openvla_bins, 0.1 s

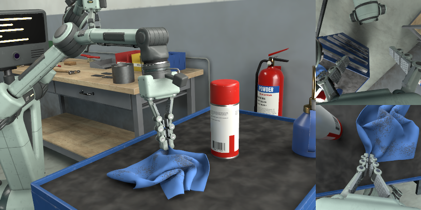R 20 87 767, 13 98 12, -90 17 -40, 2. L -215 -219 1135, 6 96 27, -4 -27 96, 116. Camera 331, -6 -96 -27

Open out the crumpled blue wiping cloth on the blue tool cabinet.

124 128 130 128 123 127 9 128 128 128 128 128 128 255
